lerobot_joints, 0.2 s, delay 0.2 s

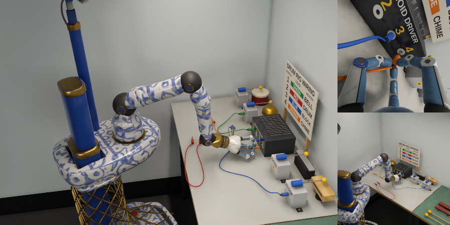R joints 44 61 7 114 -14 -61 55, 571 -326 37, 84 -38 -38, -19 -87 46, 11, tips 0 -13 133, 14 8 133, -10 6 133. Torso joints 536. Base. Camera -485 -1413 1188, 41 75 -53, 86 -51 -6
{"j1.pos": 44.4, "j2.pos": 60.9, "j3.pos": 7.4, "j4.pos": 114.1, "j5.pos": -14.4, "j6.pos": -61.2, "j7.pos": 55.2, "grip.pos": 8, "thumb_x.pos": 0.0, "thumb_y.pos": -13.1, "thumb_z.pos": 132.7, "index_x.pos": 13.6, "index_y.pos": 7.9, "index_z.pos": 132.9, "middle_x.pos": -10.3, "middle_y.pos": 6.1, "middle_z.pos": 133.0, "t1.pos": 536.0, "forward.pos": 0.0, "left.pos": 0.0, "turn_left.pos": 0.0}

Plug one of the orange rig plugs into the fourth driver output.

{"j1.pos": 44.5, "j2.pos": 60.4, "j3.pos": 7.4, "j4.pos": 114.1, "j5.pos": -14.6, "j6.pos": -60.7, "j7.pos": 55.3, "grip.pos": 0, "thumb_x.pos": 0.0, "thumb_y.pos": -10.4, "thumb_z.pos": 130.5, "index_x.pos": 7.9, "index_y.pos": 4.3, "index_z.pos": 129.6, "middle_x.pos": -5.8, "middle_y.pos": 3.4, "middle_z.pos": 129.8, "t1.pos": 536.0, "forward.pos": 0.1, "left.pos": 0.0, "turn_left.pos": 0.0}
